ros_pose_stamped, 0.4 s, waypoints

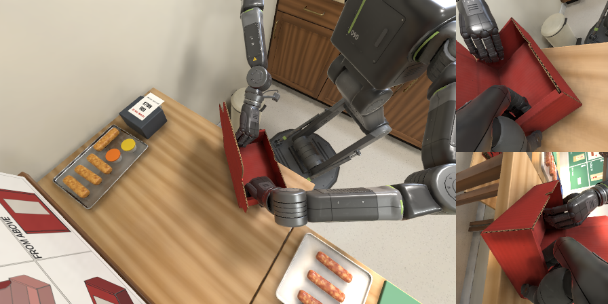R 522 81 895, 59 -2 -81, 6 100 1, 4, tips 15 35 124, 21 53 125, 4 54 124, -12 54 121, -27 53 108. L 530 303 883, 15 12 -98, 8 99 13, 5, tips 16 -36 122, 21 -56 123, 4 -57 123, -12 -57 120, -28 -61 109. Base. Camera 682 444 1539, -15 -45 -88, -94 34 -1
right_pose: {position: {x: 0.5216, y: 0.0814, z: 0.8949}, orientation: {x: 0.031, y: 0.951, z: -0.002, w: 0.308}}
right_gripper: {position: 0.0038}
right_thumb: {thumb_x: 0.0150, thumb_y: 0.0348, thumb_z: 0.1241}
right_index: {index_x: 0.0206, index_y: 0.0535, index_z: 0.1248}
right_middle: {middle_x: 0.0045, middle_y: 0.0538, middle_z: 0.1238}
right_ring: {ring_x: -0.0118, ring_y: 0.0543, ring_z: 0.1207}
right_little: {little_x: -0.0267, little_y: 0.0530, little_z: 0.1085}
left_pose: {position: {x: 0.5300, y: 0.3028, z: 0.8829}, orientation: {x: 0.044, y: 0.994, z: 0.064, w: 0.073}}
left_gripper: {position: 0.0050}
left_thumb: {thumb_x: 0.0160, thumb_y: -0.0364, thumb_z: 0.1216}
left_index: {index_x: 0.0214, index_y: -0.0555, index_z: 0.1227}
left_middle: {middle_x: 0.0042, middle_y: -0.0573, middle_z: 0.1227}
left_ring: {ring_x: -0.0120, ring_y: -0.0574, ring_z: 0.1204}
left_little: {little_x: -0.0277, little_y: -0.0609, little_z: 0.1089}
base: {forward: 0.0000, left: 0.0000, turn_left: 0.000}

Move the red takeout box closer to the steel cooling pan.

right_pose: {position: {x: 0.5207, y: 0.0839, z: 0.8948}, orientation: {x: 0.029, y: 0.951, z: 0.001, w: 0.308}}
right_gripper: {position: 0.0000}
right_thumb: {thumb_x: 0.0174, thumb_y: 0.0633, thumb_z: 0.1119}
right_index: {index_x: 0.0196, index_y: 0.0370, index_z: 0.1170}
right_middle: {middle_x: 0.0043, middle_y: 0.0494, middle_z: 0.1210}
right_ring: {ring_x: -0.0117, ring_y: 0.0535, ring_z: 0.1205}
right_little: {little_x: -0.0257, little_y: 0.0514, little_z: 0.1078}
left_pose: {position: {x: 0.5309, y: 0.3013, z: 0.8835}, orientation: {x: 0.049, y: 0.994, z: 0.062, w: 0.073}}
left_gripper: {position: 0.0000}
left_thumb: {thumb_x: 0.0178, thumb_y: -0.0606, thumb_z: 0.1121}
left_index: {index_x: 0.0201, index_y: -0.0407, index_z: 0.1186}
left_middle: {middle_x: 0.0040, middle_y: -0.0499, middle_z: 0.1216}
left_ring: {ring_x: -0.0118, ring_y: -0.0561, ring_z: 0.1200}
left_little: {little_x: -0.0277, little_y: -0.0560, little_z: 0.1089}
